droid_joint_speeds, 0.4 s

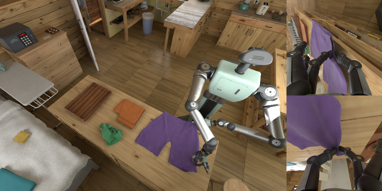R joints 75 -1 -96 58 -65 -30 57, 663 34 93, 40 -4 -92, 5 100 -2, 0, tips 0 -1 140, 23 103 128, 0 16 146, -23 105 127. L joints 59 37 -123 123 7 -29 50, 299 -68 70, 18 -75 -64, -15 62 -77, 0, tips 0 8 145, 23 -78 145, 0 -9 148, -23 -78 145. Torso joints 845. Base. Camera 1087 -245 1312, -52 -30 -80, -52 86 2

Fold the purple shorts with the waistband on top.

[0.02, 0.02, 0.02, 0.04, -0.03, 0.00, 0.02, 1.00, 0.000, 0.000, 0.000, 0.000, 0.000, 0.000, 0.000, 0.000, 0.000, 0.000, 0.000, 0.000, 0.01, 0.00, 0.01, 0.01, -0.02, -0.01, 0.01, 1.00, 0.000, 0.000, 0.000, 0.000, 0.000, 0.000, 0.000, 0.000, 0.000, 0.000, 0.000, 0.000, 0.000, 0.000, 0.000, 0.000]
